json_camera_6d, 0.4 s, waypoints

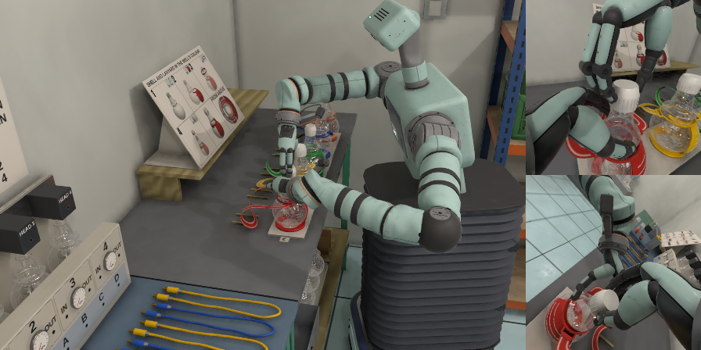R 69 -16 1349, 4 88 47, -27 47 -84, 28, tips 11 18 104, 20 59 105, 6 59 104. L 70 38 1373, 25 21 94, 93 21 -29, 48, tips 14 -9 104, 20 -64 106, 5 -74 105. Base. Camera 1596, -5 -88 -47
{"right": {"position": [0.069, -0.016, 1.349], "rotation": [0.961, 0.094, -0.261, -0.274, 0.466, -0.841], "gripper": 0.028, "thumb": [0.011, 0.018, 0.104], "index": [0.020, 0.059, 0.105], "middle": [0.006, 0.059, 0.104]}, "left": {"position": [0.070, 0.038, 1.373], "rotation": [0.256, -0.956, 0.146, 0.934, 0.206, -0.293], "gripper": 0.048, "thumb": [0.014, -0.009, 0.104], "index": [0.020, -0.064, 0.106], "middle": [0.005, -0.074, 0.105]}, "base": [0.000, 0.000, 0.000]}

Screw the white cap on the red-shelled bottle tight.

{"right": {"position": [0.069, -0.012, 1.350], "rotation": [0.411, 0.413, -0.813, -0.910, 0.232, -0.342], "gripper": 0.013, "thumb": [0.015, 0.040, 0.098], "index": [0.018, 0.048, 0.102], "middle": [0.006, 0.051, 0.102]}, "left": {"position": [0.070, 0.038, 1.373], "rotation": [0.257, -0.955, 0.146, 0.934, 0.206, -0.293], "gripper": 0.028, "thumb": [0.014, -0.031, 0.100], "index": [0.019, -0.052, 0.103], "middle": [0.005, -0.063, 0.103]}, "base": [0.000, 0.000, 0.000]}
